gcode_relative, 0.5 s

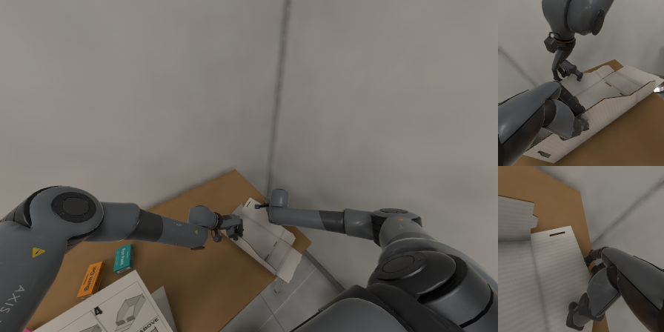R 538 -328 30, -15 6 -99, 92 -36 -17, 39, tips 17 9 116, 27 85 117, 6 44 75, -13 40 66. L 470 -133 77, -24 -10 -97, -36 93 -1, 0, tips 17 -39 123, 24 -52 125, 6 -50 124, -13 -48 121. Base. Camera 125 -34 760, 70 -31 -64, -41 -91 0

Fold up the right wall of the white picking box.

T1 G91 G1 X-13.5 Y26.9 Z46.6 A2.9 B6.6 C0.2 S38.4
